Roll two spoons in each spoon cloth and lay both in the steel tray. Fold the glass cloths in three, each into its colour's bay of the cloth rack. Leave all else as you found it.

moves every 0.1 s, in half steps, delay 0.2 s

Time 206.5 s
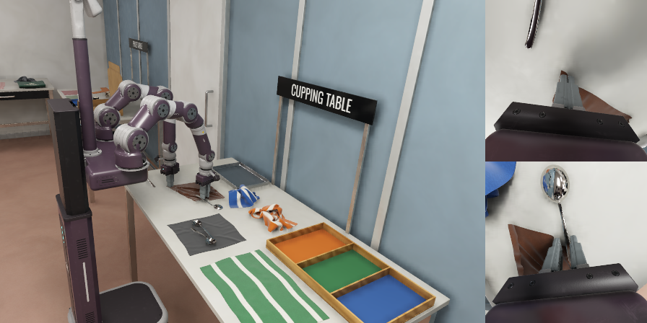C521 R460717673499600501439500421019e438599646 L410723713500600500563500578002e402596708

R500498500500500500500
hold
R498498499500500500497
hold
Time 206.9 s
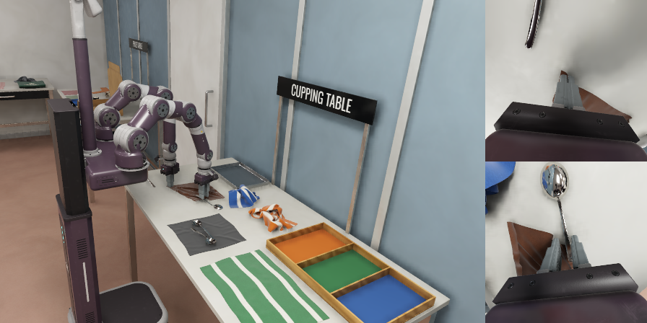C521 R460717673500600500439500421023e437599646 L410723713500600500563500578002e402596708

hold
R501508496
R502518494
R503522495
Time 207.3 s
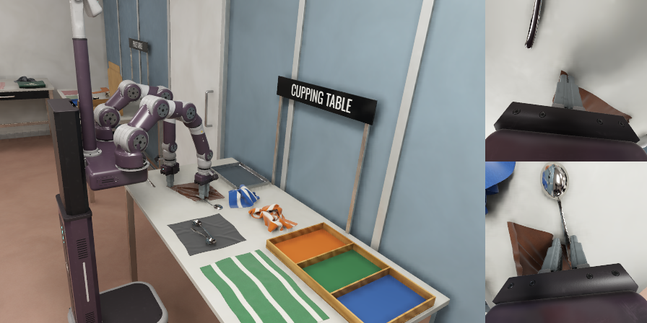C521 R460717673500600500439500421020e438600646 L410723713500600500563500578002e402596708

R503520495500500500497
R503516495
R502512494
hold
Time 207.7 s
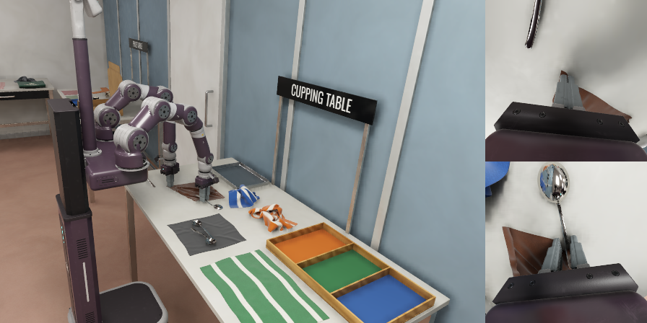C521 R460722672500600500439499421017e439604646 L410723713500600500563500578002e402596708

hold
hold
R500502497500500500492
hold
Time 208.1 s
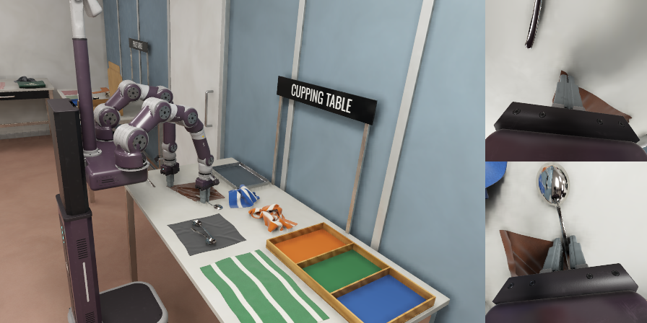C521 R461723672500600500439500421017e439605646 L410723713500600500563500578002e402596708

hold
hold
R498500499500500500495
R498500499500500500495
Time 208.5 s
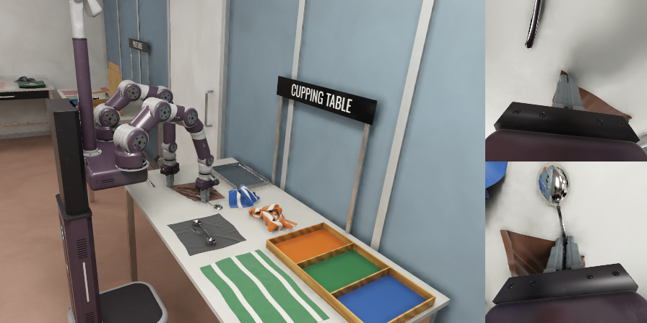C521 R461723672500600500439500421009e439605646 L410723713500600500563500578002e402596708

hold
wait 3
R500492497
R500482497
R500474493500496500500
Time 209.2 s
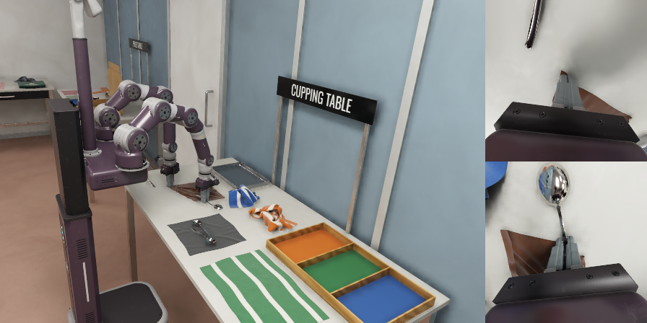C521 R461722672500600500439500421008e439604646 L410723713500600500563500578002e402596708

R500472486500488500500
R503480482500478500500
R502492480498470499500
R502498477498468499500
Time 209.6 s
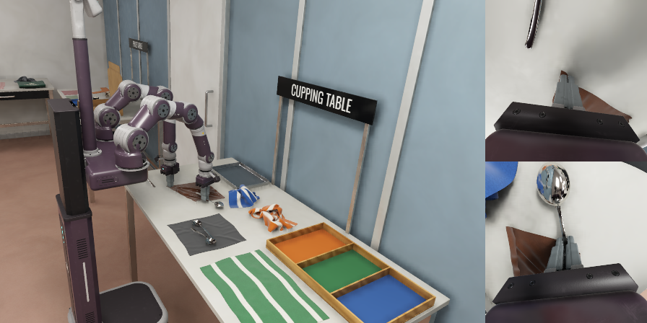C521 R461717670500600501447500415008e439599644 L410723713500600500563500578002e402596708

R503498475500468500500
R504498473500468500500
R502498472500468500500
R502498472500466500500
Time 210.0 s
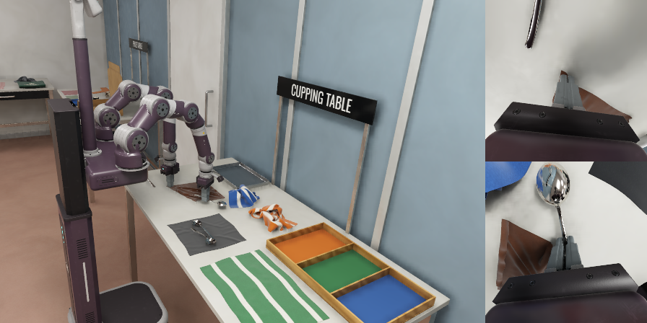C521 R462717664500600500473500404008e441598641 L410723713500600500563500578002e402596708

R501498474498466499500
R502498472498468499500
R502498472500468500500
R502500472500468500500
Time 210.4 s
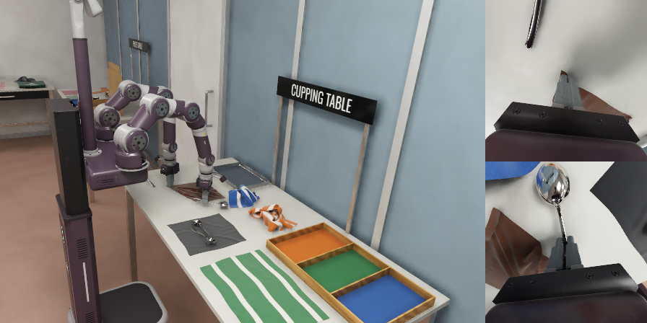C521 R463717658500600500496500400008e442596638 L410723713500600500563500578002e402596708

R502500472500468500500
R501500474500468500500
R501500474500468500500
R502500480498468499500
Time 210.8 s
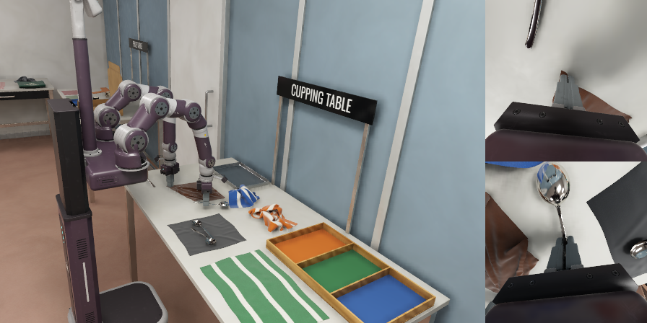C521 R464718653500600500521500402008e444596635 L410723713500600500563500578002e402596708

R501504484498472499500
R499516487500484500500
R500524490
R501520496
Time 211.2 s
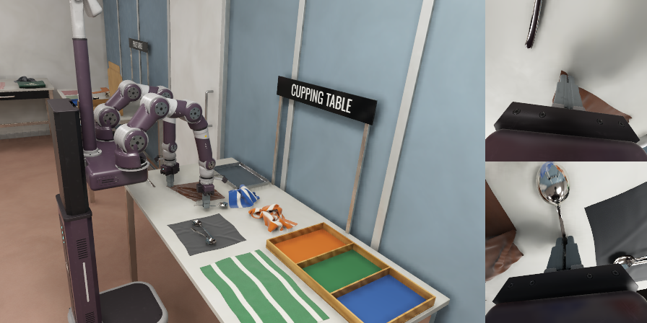C521 R464720649500600499540500408008e445597634 L410723713500600500563500578002e402596708

R500512500
hold
R498500499500500500514
R498498499500500500510
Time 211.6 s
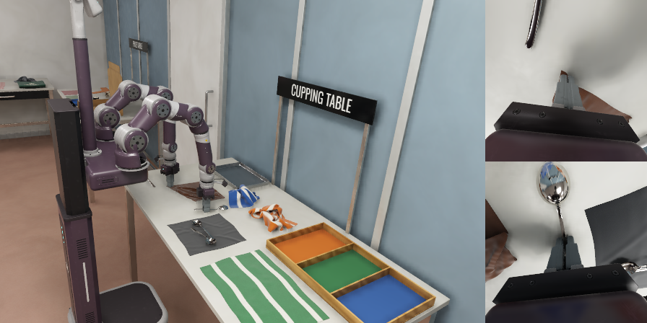C521 R465723648500600500540500408008e446600634 L410723713500600500563500578002e402596708

hold
hold
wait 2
R498484499
R500468500500500500504
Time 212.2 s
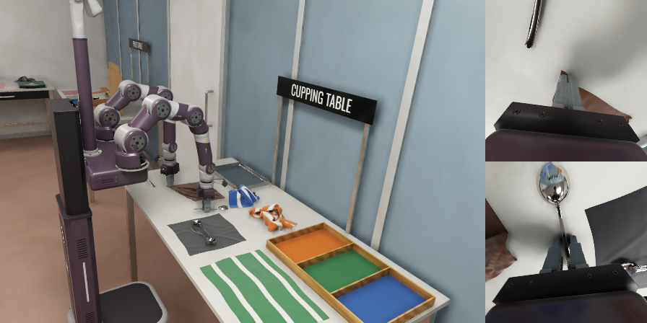C521 R465723648500600500540500408018e446600634 L410723713500600500563500578002e402596708

R497452505
R492442511500502500500
R490456515500512500500
R489480516500524500500
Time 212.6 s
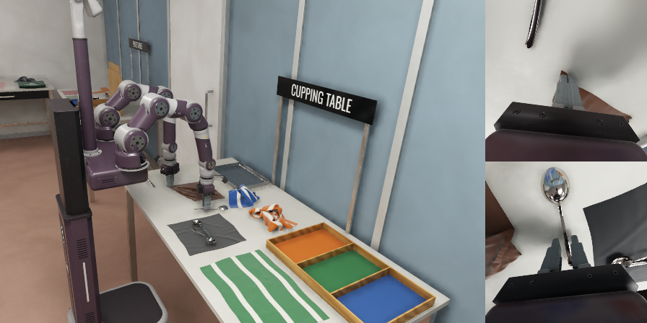C521 R464715649500600500540500408022e444591633 L410723713500600500562500578002e402596708

R488492521500532500500
R486496524500534500500
R486498527499532502500
R485498529502532501500
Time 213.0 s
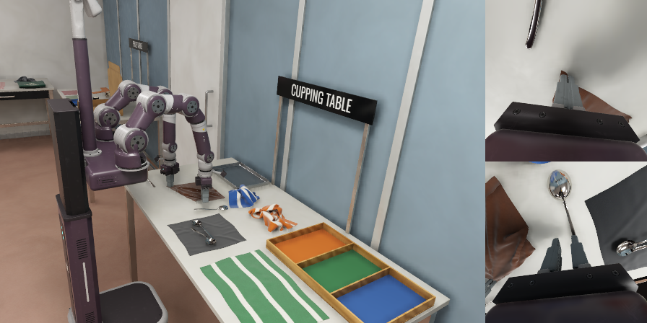C521 R461711654500600500518500402022e441589635 L410723713500600500563500578002e402596708

R484498530502534501500
R484498530500534500500
R484498530500532500500
R485498531500532500500
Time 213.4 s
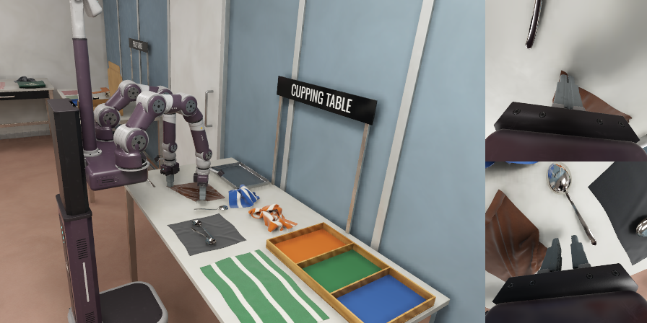C521 R459710660500600500495500400022e438590639 L410723713500600500563500578002e402596708

R485498531500532500500
R485498529500532500500
R484498526502532501500
R486498524503532500500
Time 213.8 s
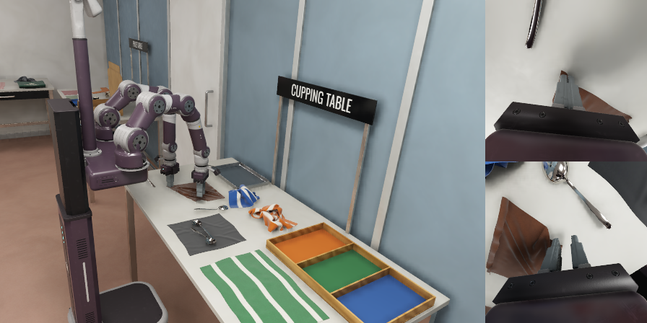C521 R455710667500600499470499404022e435591643 L410723713500600500563500578002e402596708

R487502522500532500500
R487510522500528500500
R487520525500518500500
R486526524500510500500
